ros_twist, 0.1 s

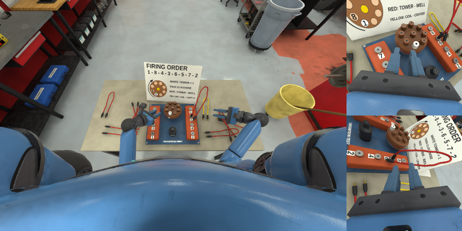R 437 -265 197, 43 78 -45, 77 -6 64, 23. L 449 106 167, 63 -50 -59, -60 -80 3, 23. Base. Head 0 63. Camera 93 0 832, 45 0 -89, 0 -100 0

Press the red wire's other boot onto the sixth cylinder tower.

right_twist: {linear: {x: -0.015, y: 0.107, z: -0.029}, angular: {x: -0.28, y: -0.67, z: 0.82}}
right_gripper: {position: 0.023}
left_twist: {linear: {x: 0.008, y: 0.250, z: 0.061}, angular: {x: -0.06, y: 0.03, z: 0.02}}
left_gripper: {position: 0.023}
cmd_vel: {linear: {x: 0.000, y: 0.000}, angular: {z: 0.00}}
head: {pan: 0.00, tilt: 0.00}
